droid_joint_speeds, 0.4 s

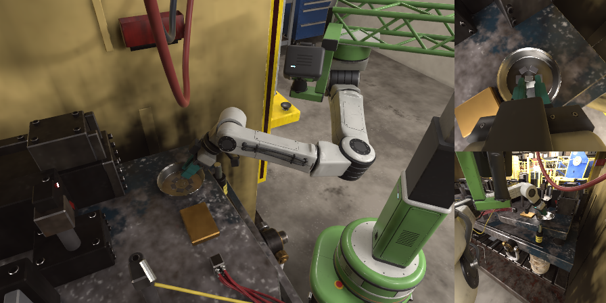R joints -107 83 78 95 -78 -65 -10, 711 460 209, 58 23 -78, 37 -93 0, 21. Torso joints 540. Camera 347 1029 859, 28 -70 -65, -93 -36 -1

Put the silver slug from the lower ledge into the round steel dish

[0.09, -0.09, 0.05, -0.14, 0.07, 0.04, 0.07, 0.62, 0.000]
